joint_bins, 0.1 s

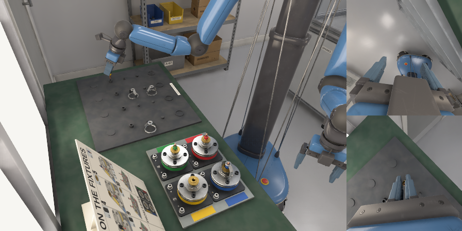R joints 52 18 94 -7 -87 -164, 395 -663 73, 15 -40 -90, -93 -36 0, 12. L joints 4 9 105 0 -114 -4, 477 240 46, 0 0 -100, 0 -100 0, 94. Torso joints 725. Base. Camera 1133 81 704, -66 -36 -66, -49 87 2

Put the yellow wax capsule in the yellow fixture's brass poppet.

118 125 138 125 120 133 0 128 128 128 128 128 128 255 128 128 128 128
